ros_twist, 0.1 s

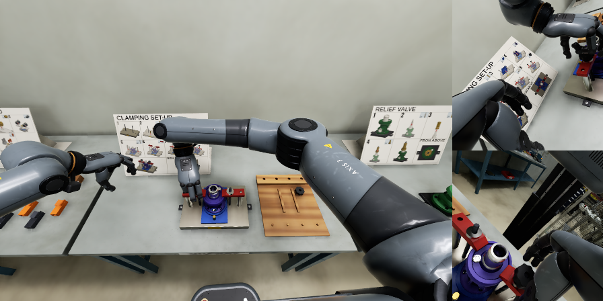R 448 83 159, -1 -1 -100, -99 -14 1, 66, tips 17 0 124, 27 81 125, 6 82 124, -13 40 67. L 459 321 222, 0 0 -100, -85 53 0, 57, tips 17 -10 124, 27 -84 125, 6 -84 125, -13 -40 67. Base. Head -4 47. Camera 130 -4 689, 68 -4 -73, -6 -100 0

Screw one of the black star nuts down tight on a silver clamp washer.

right_twist: {linear: {x: 0.000, y: 0.000, z: 0.000}, angular: {x: 0.00, y: 0.00, z: 0.00}}
right_gripper: {position: 0.057}
right_thumb: {thumb_x: -0.002, thumb_y: 0.023, thumb_z: -0.003}
right_index: {index_x: 0.000, index_y: 0.000, index_z: 0.000}
right_middle: {middle_x: 0.000, middle_y: 0.000, middle_z: 0.000}
right_ring: {ring_x: 0.000, ring_y: 0.000, ring_z: 0.000}
left_twist: {linear: {x: 0.000, y: 0.000, z: 0.000}, angular: {x: 0.00, y: 0.00, z: 0.00}}
left_gripper: {position: 0.057}
left_thumb: {thumb_x: 0.000, thumb_y: 0.000, thumb_z: 0.000}
left_index: {index_x: 0.000, index_y: 0.000, index_z: 0.000}
left_middle: {middle_x: 0.000, middle_y: 0.000, middle_z: 0.000}
left_ring: {ring_x: 0.000, ring_y: 0.000, ring_z: 0.000}
cmd_vel: {linear: {x: 0.000, y: 0.000}, angular: {z: 0.00}}
head: {pan: 0.00, tilt: 0.00}
